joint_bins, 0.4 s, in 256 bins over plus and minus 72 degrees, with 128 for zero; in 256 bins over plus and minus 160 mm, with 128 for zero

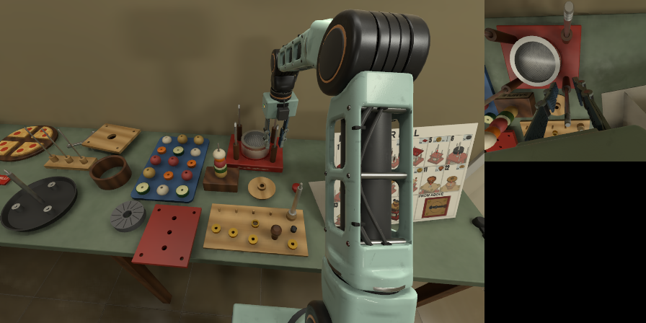R joints -2 39 8 80 -6 62 -3, 603 68 118, 0 0 -100, 23 -97 0, 38. Torso joints 379. Base. Head 4 46. Camera 0 141 637, 69 5 -72, 7 -100 0

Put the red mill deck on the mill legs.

127 129 128 105 129 150 127 70 128 128 128 128 128 128
